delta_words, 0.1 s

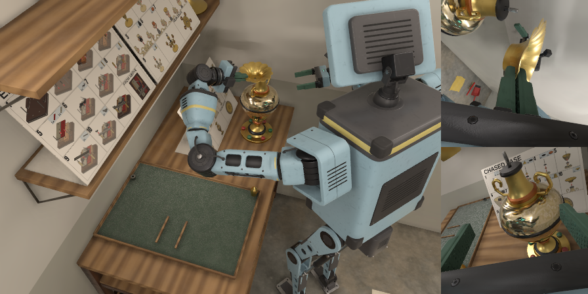R 323 948 1243, -97 25 4, 9 20 98, 110. L 81 844 1132, 79 39 48, 35 -92 17, 2. Base. Camera 1274, -1 74 67, 100 1 0

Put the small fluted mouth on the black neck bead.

R down 2 tipaway 0 L right 14 down 1 away 37 tipaway 0 close 2 B500500500
